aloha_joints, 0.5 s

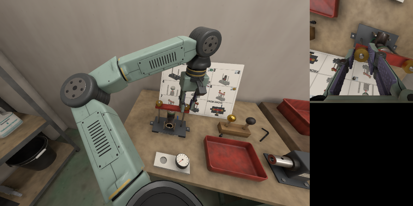R joints -55 109 63 113 61 106 97, 603 -50 167, 0 0 -100, -26 96 0, 29. Torso joints 608. Base. Head 11 41. Camera 238 16 485, 74 15 -66, 20 -98 0
[-0.952, 1.899, 1.091, 1.979, 1.058, 1.847, 1.693, 0.24, 0.608, 0.000, 0.000, 0.000, 0.200, 0.721]

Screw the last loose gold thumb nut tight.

[-0.950, 1.898, 1.086, 1.977, 1.066, 1.851, 2.015, 0.00, 0.607, 0.000, 0.000, 0.000, 0.199, 0.721]
